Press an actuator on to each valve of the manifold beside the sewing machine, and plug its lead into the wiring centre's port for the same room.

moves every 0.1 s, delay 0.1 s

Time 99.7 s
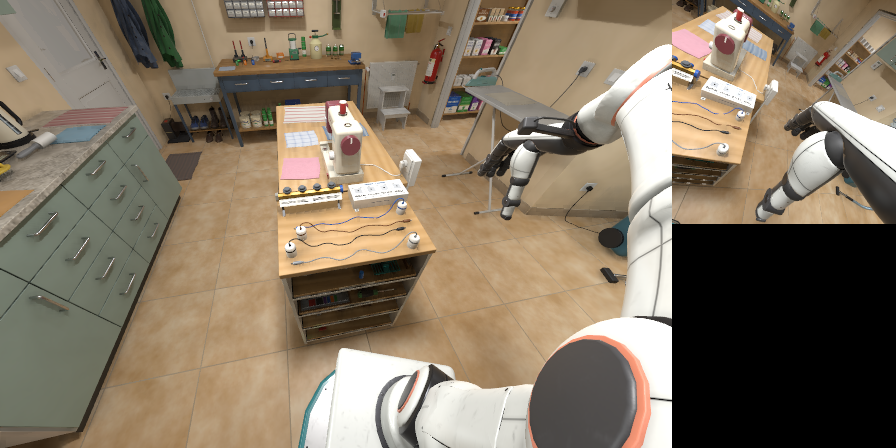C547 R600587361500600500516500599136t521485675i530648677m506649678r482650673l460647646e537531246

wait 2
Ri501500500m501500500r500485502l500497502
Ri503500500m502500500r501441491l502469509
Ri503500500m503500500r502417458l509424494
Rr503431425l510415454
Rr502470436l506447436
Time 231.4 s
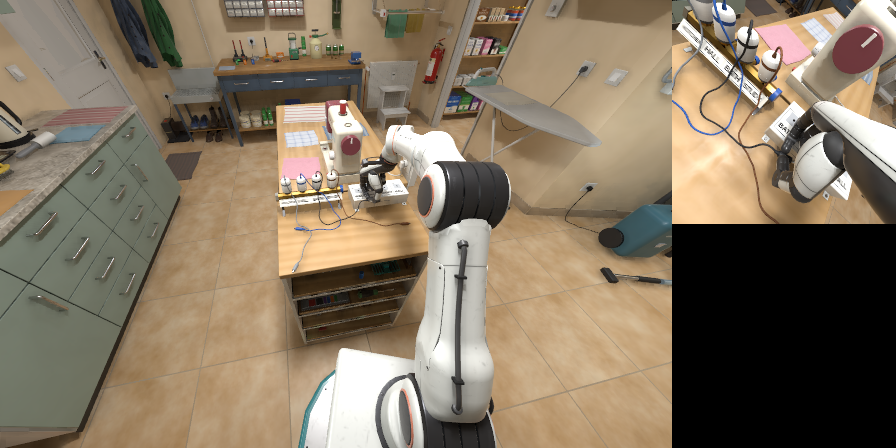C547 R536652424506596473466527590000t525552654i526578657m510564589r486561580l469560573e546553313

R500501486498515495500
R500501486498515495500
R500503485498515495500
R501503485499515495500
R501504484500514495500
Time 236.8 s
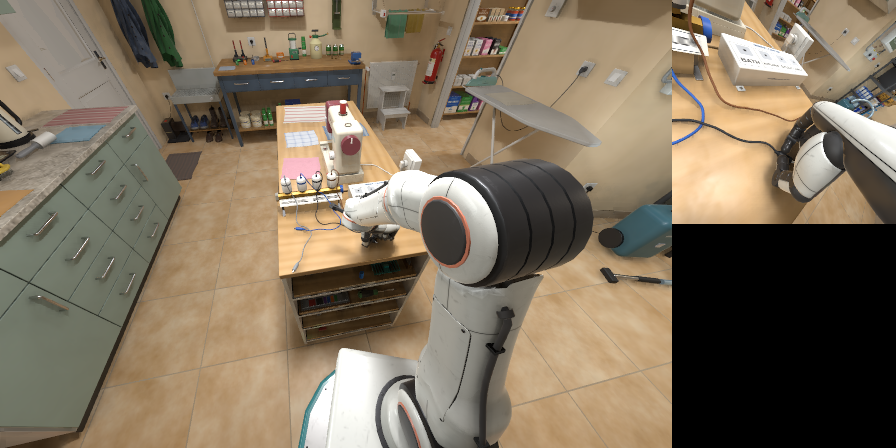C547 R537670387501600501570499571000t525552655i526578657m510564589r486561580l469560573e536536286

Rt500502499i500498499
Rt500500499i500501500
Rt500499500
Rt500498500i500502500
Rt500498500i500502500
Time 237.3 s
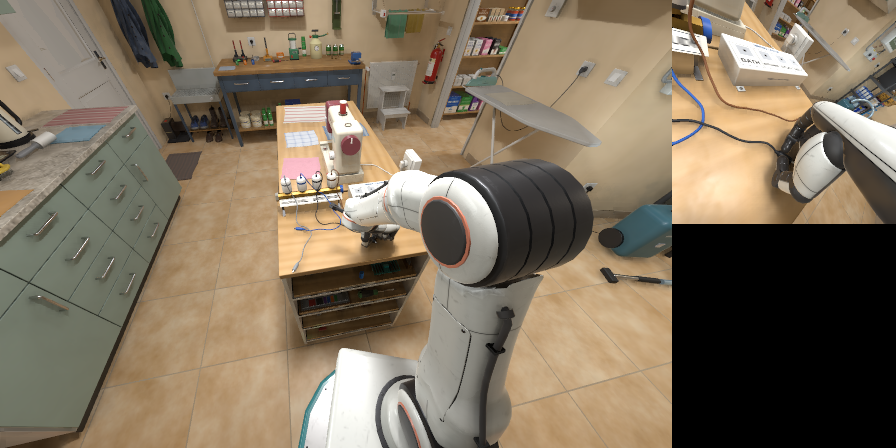C547 R537670387500600501570499571000t525551655i526580657m510564589r486561580l469560573e536536286

R501500499t500496500i499504500
Rt500491500i499510500m500498507r500499502l501497504
Ri499509499m500499508r500497509l500498504
Rt499495500m499499508r500498506l501498507
Rm499500509l501499504
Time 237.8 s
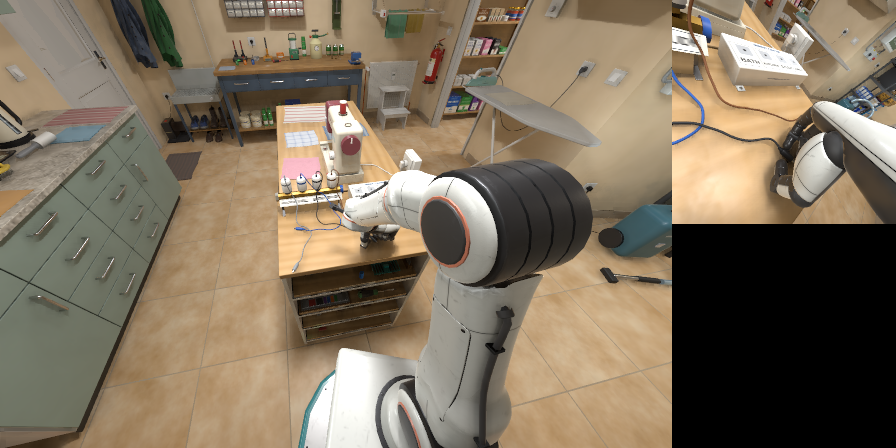C547 R537671387501600501570499571012t525543655i525589657m510562595r486559583l469557576e536536286

Rm499500508r500500503
Rt500501500m500499505l500500502
Rm500500503r500500503l500500502
Rr500500503l500500502
Rr500500503l501500502
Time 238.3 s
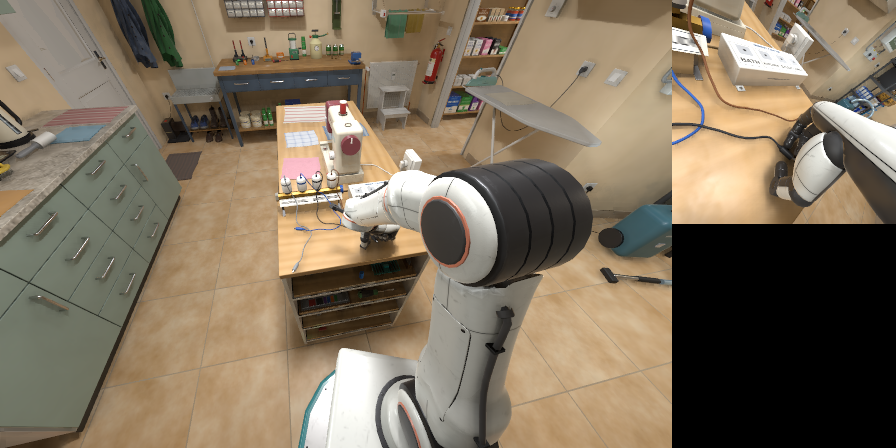C547 R537671387501600501570499571014t524541655i525592656m509561604r486558589l469556581e536536286

Rl501500502
Rr500499502l501500502
Rl500499502
hold
R500494500
R500488500
R501480499501498500500l501500500
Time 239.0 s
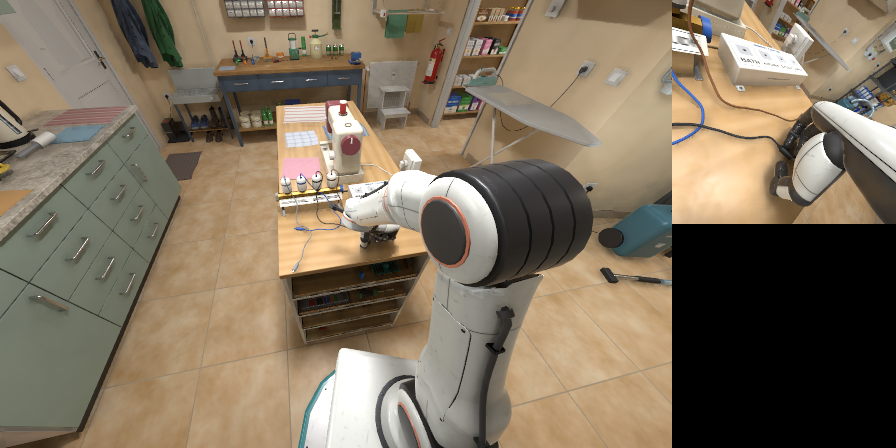C547 R537670387501600501570499571013t524542655i525592656m509562605r486557594l469555585e536536285

R501475499503495501500
R500473499505492501500
R500476498506491501500
R501480498505493502500
R502485498504495501500
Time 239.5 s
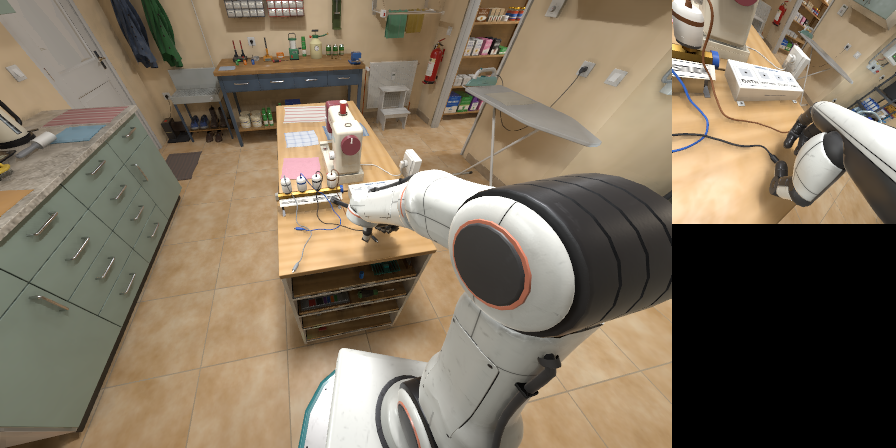C547 R536658387499600508562495578013t524542655i525592656m509562605r486557594l470555585e540532274

R502491499503496501500
R501497499
R500499500500500500500
R500499500
hold
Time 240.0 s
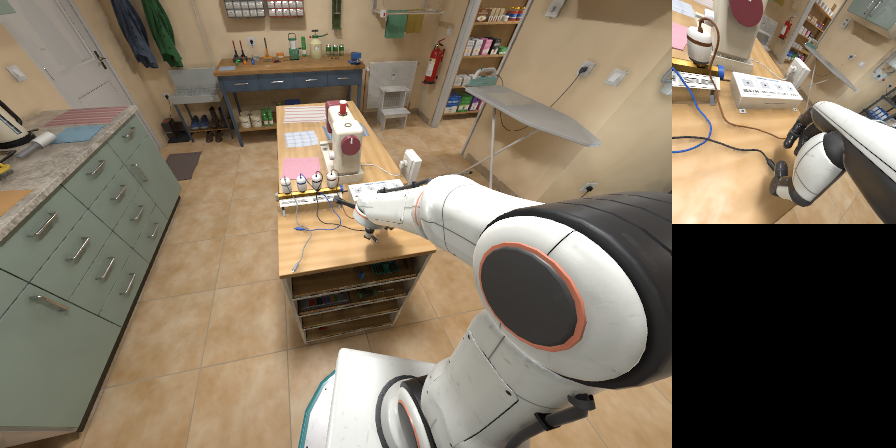C547 R537654388497599511558492581013t524542655i525592656m509562605r486557594l470555585e541531269

hold
hold
R501499501501498500500
R501498504501496501500
R501497507502494501500
R500496509503491501500
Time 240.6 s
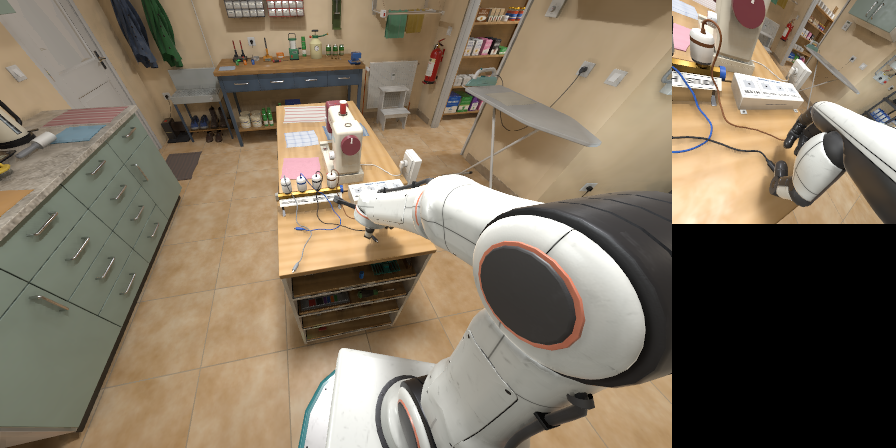C547 R537653388497599512556492582013t524542655i525592656m509562605r486557594l470555585e541531269

R500496510503489501500
R500495510504487501500
R499495509505485501500
R498494507504484501500
R498494505504483501500
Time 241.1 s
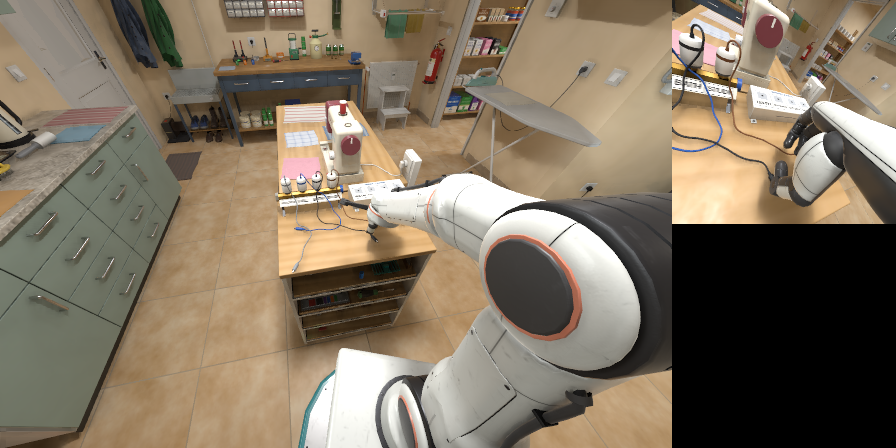C547 R536652394492598516536487592013t524542655i525592656m509562605r486557594l470555585e543531269

R498494502504483501500
R497495498504483502500
R497494496503483502500
R498495493502484501500
R498497491502486501500
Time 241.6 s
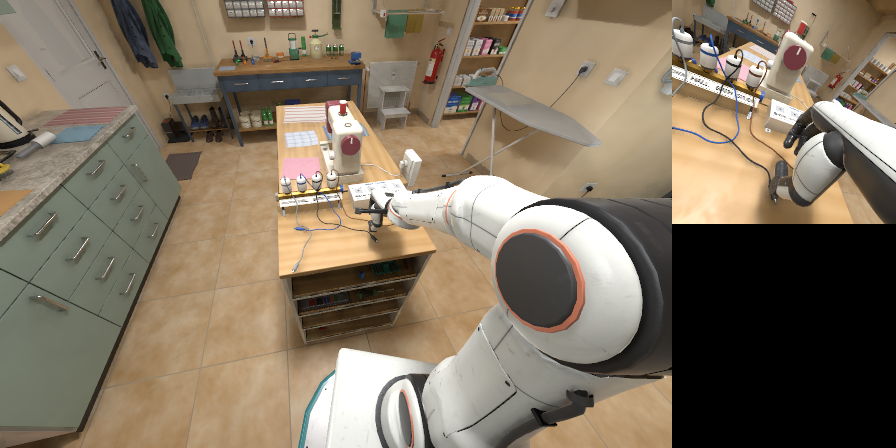C547 R533649396485597519505482598013t524542655i525592656m509562605r486557594l470555585e545531268

R498498491501487502500
R498499491501489502500
R499499492501492501500
R499499494500494501500
R500499496
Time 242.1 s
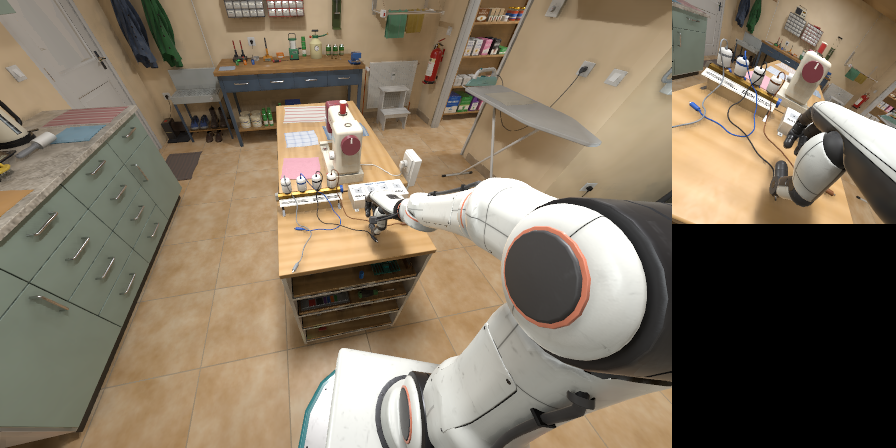C547 R531648391480596518483479596013t524542655i525592656m509562605r486557594l470555585e546531268

R500500498500499500500
hold
hold
hold
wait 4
R501501500500497500500t500501500i500499500
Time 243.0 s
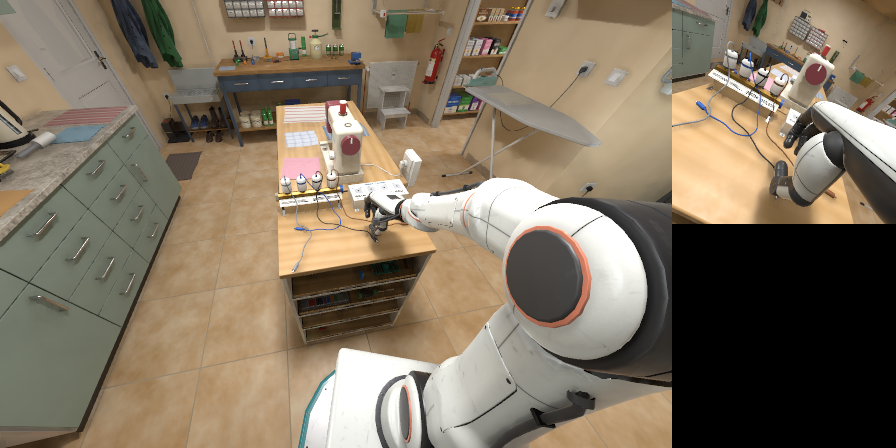C547 R531648390479596517481479596013t524542655i525592656m509562605r486557594l470555585e546531268

R501502500500494501500t500503499i500497499m500500497r500501497l500501497
R503503500499491501500t500501500i500499500m500501500r500501500l500500499
R504503500499489501500t500503499i500497499m500500498r500500499l500500499
R504504500500486501500t500499500i500500501m500500502r500499502l500500502
R503505500500484501500t500499500l500500501
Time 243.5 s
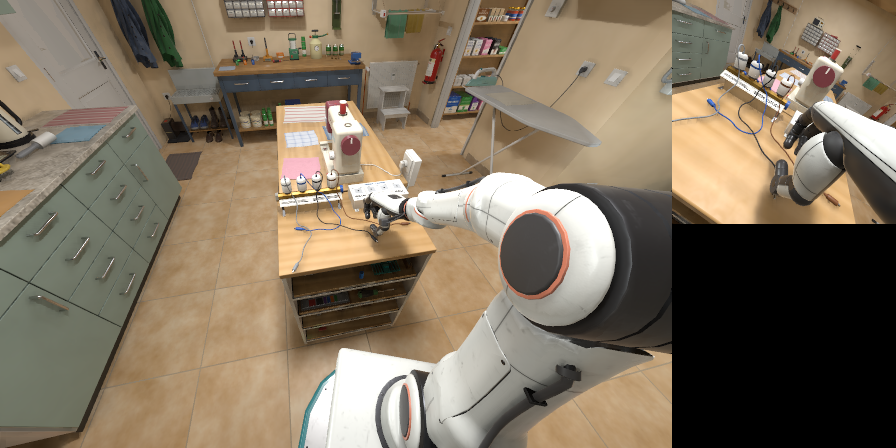C547 R532650391477596513469480593011t524544654i525590656m509562604r486558593l470556583e548532273

R503505500499484501500r500500501
R503505500499484501500
R503504500499485501500
R502504500499485501500
R502504500499484501500
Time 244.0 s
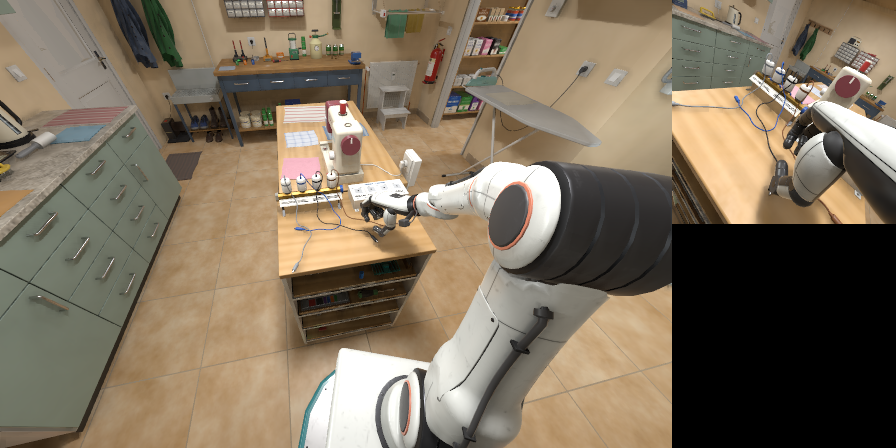C547 R533652390473596505443480579012t524543654i525590657m509561605r486557594l470556584e552536284

R503505500500484501500
R502504500500484501500
R502504500500484500500
R502504500499484499500
R501504500499484499500
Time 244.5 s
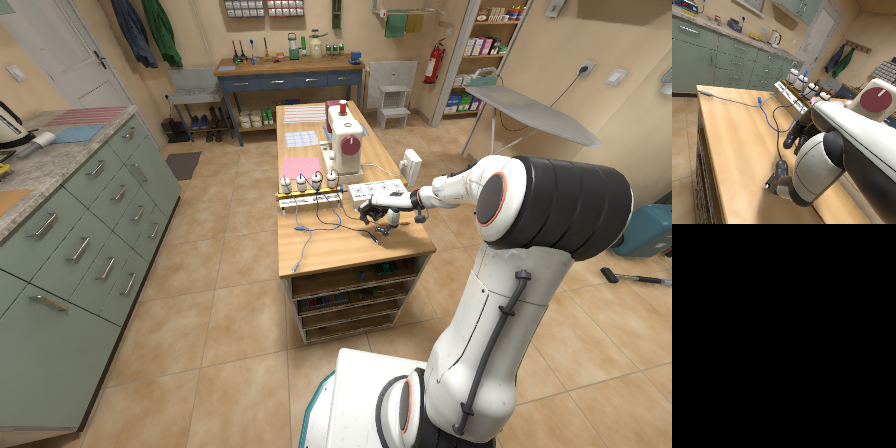C547 R534655390473596496422480559012t524543654i525590657m509561605r486557594l470556584e557542296

R501504500500485499500
R501504499500484499500
R501504499500484499500
R501504499500484498500
R500503499500485498500
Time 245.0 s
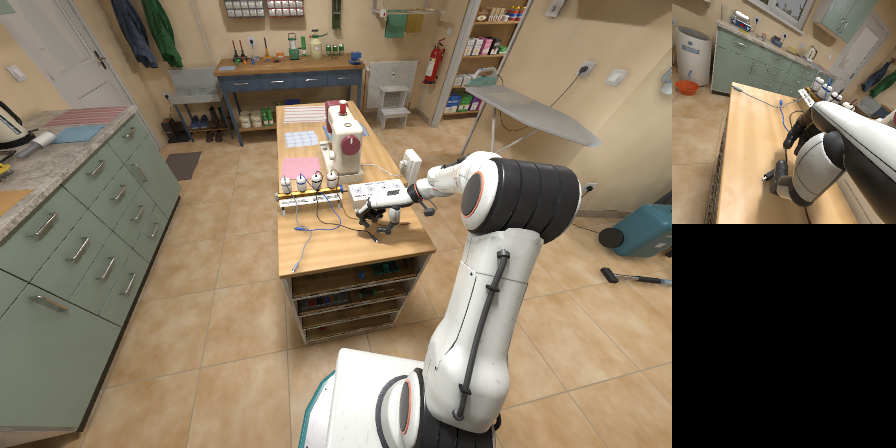C547 R534657390477597489408482535012t524543654i525590657m509561605r486557594l470556584e559549307

R500503499499485498500
R500503500499485498500
R501503500500484497500
R500503500500484497500
R499503500499484497500
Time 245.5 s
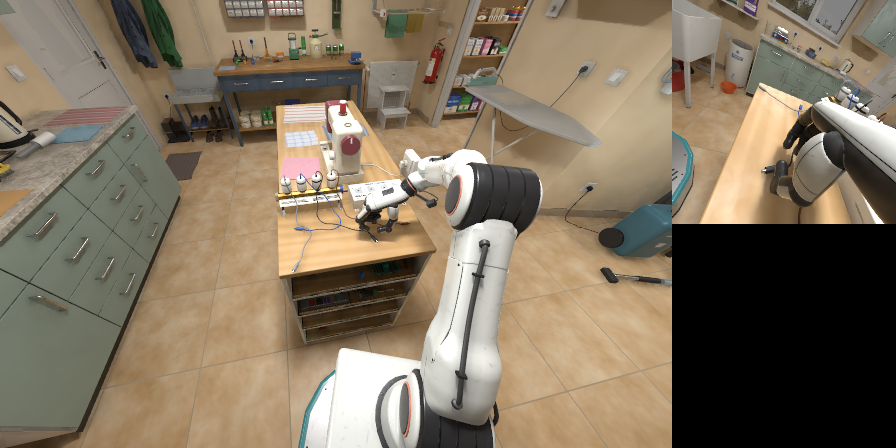C547 R535660389485597483401486506012t524543654i525590657m509561605r486557594l470556584e558555315

R500503499499485497500
R499502499499484496500
R499502499499485496500
R500504499499485496500
R501504499499485496500
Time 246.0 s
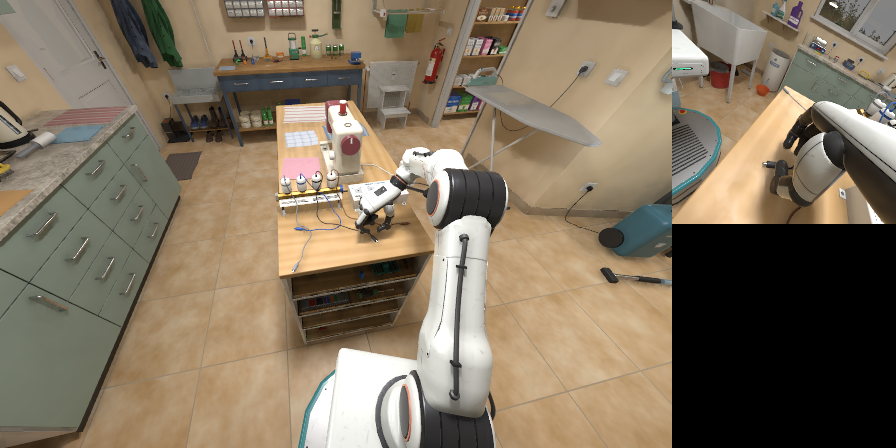C547 R535662389498598479404493474012t524543654i525590657m509561605r486557594l470556584e554562322

R500503498499485496500
R499502498499486496500
R500502499499487496500
R500501499498490497500
R500501499498493498500
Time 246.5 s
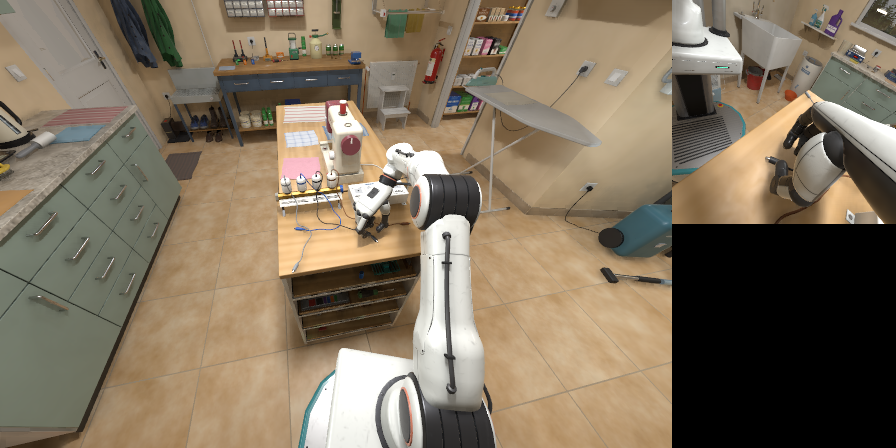C547 R536664389511597479414499449012t524543654i525590657m509561605r486557594l470556584e549568327

hold
R501500498500499499500
hold
hold
R501501499
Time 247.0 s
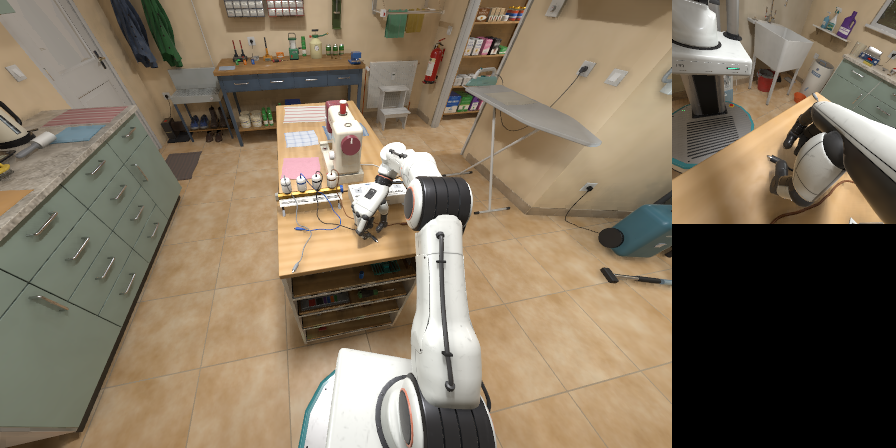C547 R536664388515596478417500444012t524543654i525590657m509561605r486557594l470556584e548570328

R501505499500501500500
R501509499
R501511499501502501500
R500510499
R501507499
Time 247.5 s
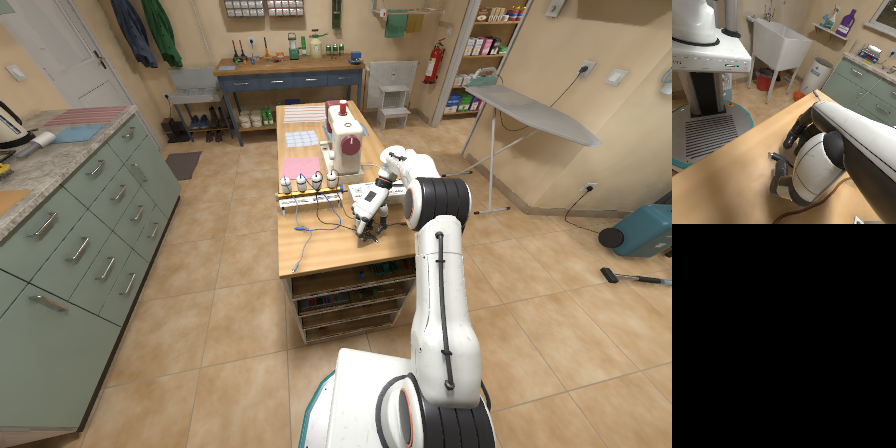C547 R537667389514596478417500444012t524543654i525590657m509561605r486557594l470556584e548571329

R501503499
hold
R500499499
hold
hold
R501500499
